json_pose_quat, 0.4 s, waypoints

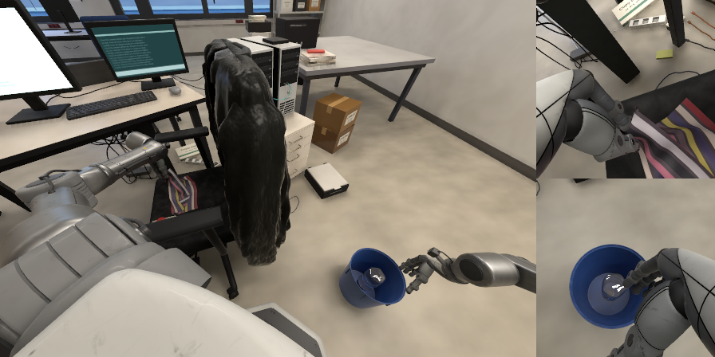R 540 -272 477, -44 27 -86, 88 -7 -47, 91, tips 10 -3 134, 25 105 136, 7 105 136, -11 105 132. L 394 826 535, -11 -28 -96, -37 -88 30, 0, tips 17 -41 136, 25 -55 136, 6 -54 136, -11 -52 132. Camera 122 44 1177, 59 37 -72, 53 -85 0
{"right": {"position": [0.540, -0.272, 0.477], "rotation": [0.253, -0.728, -0.632, 0.081], "gripper": 0.091, "thumb": [0.010, -0.003, 0.134], "index": [0.025, 0.105, 0.136], "middle": [0.007, 0.105, 0.136], "ring": [-0.011, 0.105, 0.132]}, "left": {"position": [0.394, 0.826, 0.535], "rotation": [0.148, 0.969, -0.196, -0.025], "gripper": 0.000, "thumb": [0.017, -0.041, 0.136], "index": [0.025, -0.055, 0.136], "middle": [0.006, -0.054, 0.136], "ring": [-0.011, -0.052, 0.132]}}

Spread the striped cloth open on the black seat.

{"right": {"thumb": [0.010, -0.002, 0.134], "ring": [-0.011, 0.105, 0.131]}, "left": {"position": [0.396, 0.830, 0.556], "rotation": [0.072, 0.964, -0.255, -0.013], "thumb": [0.020, -0.063, 0.128], "index": [0.022, -0.042, 0.131], "middle": [0.006, -0.047, 0.133]}}
